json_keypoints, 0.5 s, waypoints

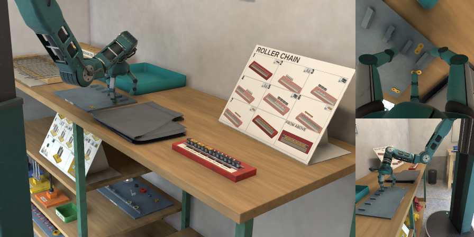R 584 70 38, 20 5 -98, -25 -96 -10, 80, tips 0 -48 153, 41 24 153, -43 25 153. Base. Camera -835 -966 551, 83 45 -33, 49 -87 3
{"arm": {"points": [561.0, 63.4, 155.0, 596.8, 118.2, 42.6, 572.1, 21.4, 32.4], "thumb": [0.0, -48.3, 152.7], "index": [41.3, 23.8, 152.8], "middle": [-42.8, 24.7, 153.1]}, "base": [0.0, 0.0, 0.000]}

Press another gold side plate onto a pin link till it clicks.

{"arm": {"points": [550.3, 57.4, 165.8, 567.1, 91.5, 47.3, 550.5, 28.2, 44.9], "thumb": [0.0, -29.0, 136.6], "index": [25.1, 14.7, 136.2], "middle": [-25.3, 14.8, 136.2]}, "base": [0.0, 0.1, 0.000]}
